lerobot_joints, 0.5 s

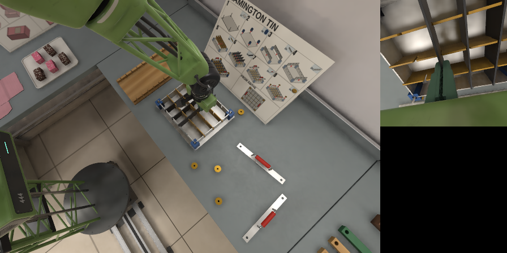R joints 8 51 102 0 27 -14, 870 -118 900, 0 0 -100, -11 99 0, 2. Torso joints 755. Base. Camera 707 -361 1556, 12 30 -95, 83 -56 -7
{"j1.pos": 8.3, "j2.pos": 51.3, "j3.pos": 101.7, "j4.pos": -0.1, "j5.pos": 26.7, "j6.pos": -14.4, "grip.pos": 2, "t1.pos": 755.0, "forward.pos": 0.0, "left.pos": 0.0, "turn_left.pos": 0.0}

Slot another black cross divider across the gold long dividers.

{"j1.pos": 8.3, "j2.pos": 51.6, "j3.pos": 101.7, "j4.pos": -0.2, "j5.pos": 26.4, "j6.pos": -14.4, "grip.pos": 0, "t1.pos": 755.0, "forward.pos": 0.0, "left.pos": -0.1, "turn_left.pos": 0.0}
